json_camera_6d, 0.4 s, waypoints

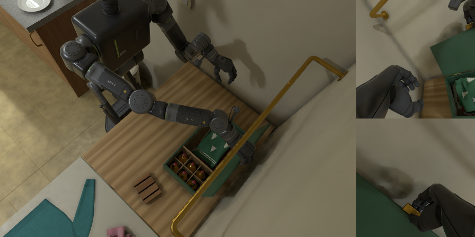R 286 159 1008, 21 62 76, 77 38 -52, 4, tips 15 35 124, 21 54 125, 4 53 125, -12 53 122, -28 51 109. L 226 -184 1155, 19 60 78, -91 -19 37, 30, tips 15 -24 124, 21 -69 126, 4 -69 125, -13 -70 122, -27 -71 110. Base. Camera 2052, 7 -41 -91
{"right": {"position": [0.286, 0.159, 1.008], "rotation": [0.606, -0.691, 0.394, 0.767, 0.376, -0.520], "gripper": 0.004, "thumb": [0.015, 0.035, 0.124], "index": [0.021, 0.054, 0.125], "middle": [0.004, 0.053, 0.125], "ring": [-0.012, 0.053, 0.122], "little": [-0.028, 0.051, 0.109]}, "left": {"position": [0.226, -0.184, 1.155], "rotation": [-0.373, 0.774, -0.512, -0.909, -0.194, 0.370], "gripper": 0.030, "thumb": [0.015, -0.024, 0.124], "index": [0.021, -0.069, 0.126], "middle": [0.004, -0.069, 0.125], "ring": [-0.013, -0.070, 0.122], "little": [-0.027, -0.071, 0.110]}, "base": [0.000, 0.000, 0.000]}

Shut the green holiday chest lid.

{"right": {"position": [0.283, 0.156, 1.007], "rotation": [0.606, -0.692, 0.392, 0.763, 0.368, -0.531], "gripper": 0.000, "thumb": [0.016, 0.046, 0.120], "index": [0.021, 0.045, 0.122], "middle": [0.005, 0.048, 0.123], "ring": [-0.012, 0.048, 0.120], "little": [-0.028, 0.049, 0.109]}, "left": {"position": [0.226, -0.184, 1.155], "rotation": [-0.373, 0.774, -0.512, -0.909, -0.194, 0.370], "gripper": 0.030, "thumb": [0.015, -0.024, 0.124], "index": [0.021, -0.069, 0.125], "middle": [0.004, -0.069, 0.125], "ring": [-0.013, -0.070, 0.122], "little": [-0.027, -0.072, 0.110]}, "base": [0.000, 0.000, 0.000]}
